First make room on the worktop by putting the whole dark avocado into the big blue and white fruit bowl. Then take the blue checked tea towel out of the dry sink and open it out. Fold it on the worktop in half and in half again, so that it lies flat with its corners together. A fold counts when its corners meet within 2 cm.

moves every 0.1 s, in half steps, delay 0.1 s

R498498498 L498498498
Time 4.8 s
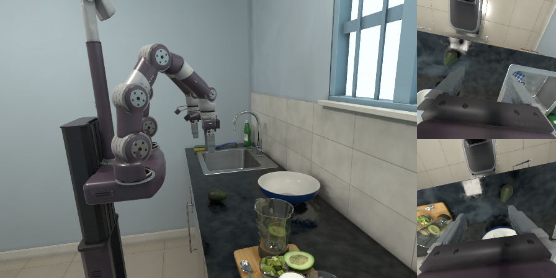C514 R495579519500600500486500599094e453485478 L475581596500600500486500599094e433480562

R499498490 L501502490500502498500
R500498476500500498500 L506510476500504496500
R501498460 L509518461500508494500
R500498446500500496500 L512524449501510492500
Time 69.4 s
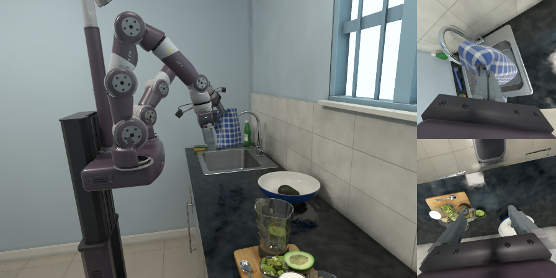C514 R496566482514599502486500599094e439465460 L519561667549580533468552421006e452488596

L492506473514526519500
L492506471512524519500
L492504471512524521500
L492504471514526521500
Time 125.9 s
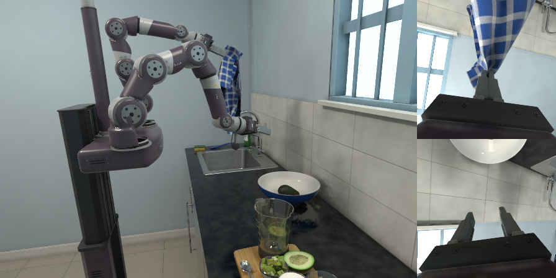C514 R556567530581533548443528578056e484483487 L519477578587543524474499597003e402449545

R493508534503490462500 L496480496
R488506529505490462495 L496480496500500498500
R478506524505492462500 L498482498500500496500
R468506521505492462497 L498482498
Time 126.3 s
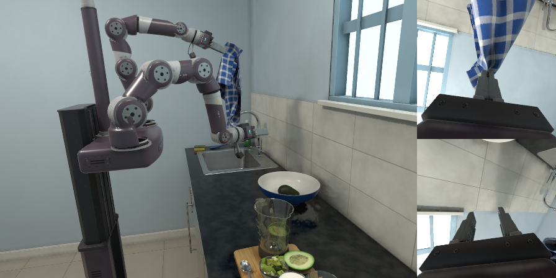C514 R555569537583509555447540574051e488497493 L520474578588542524474498597003e402449545

R463506515505494462500 L496482498
R457506508507494462497e506568523 L496482498
R448504504507494462500e504568522 L496482498500500498500
R441500505507496462500 L498482496
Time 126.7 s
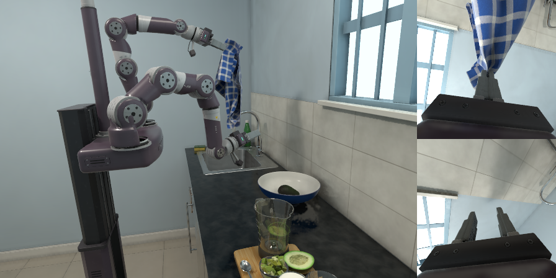C514 R547571541580484558456551574045e489511498 L520470578588541524474498597003e402449545

R432492518509492463500 L496482496502500498500
R421482534511488465500e470550524 L496482498502500496500e498498500
R412480539513486469500e452544518 L496480498e500498500
R413478537514486471500e438544501 L496480498e502498500
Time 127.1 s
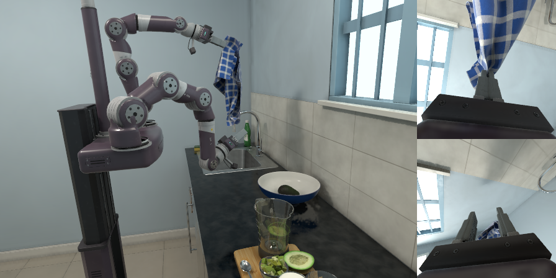C514 R532569546569461561465556575045e486523503 L520467578589539525474498597003e401449545

R422482526512488475500e435542485 L496484498500500498500e502500498
R433484514510490479500e442536477 L498486496
R447488508509492485500e455530480 L498490496e502506500
R461492505507494491500e469522485 L498492496e500496500
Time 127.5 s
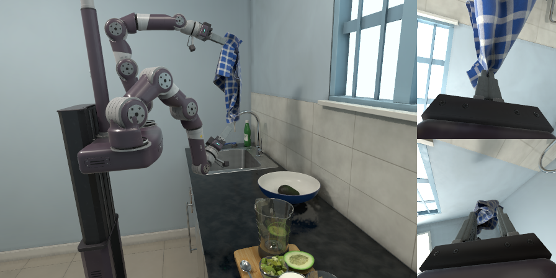C514 R516566552555445562469556577045e472532502 L519464578589539525474498597003e402450545

R478494502504496494500e485510491
hold
R498500498
hold
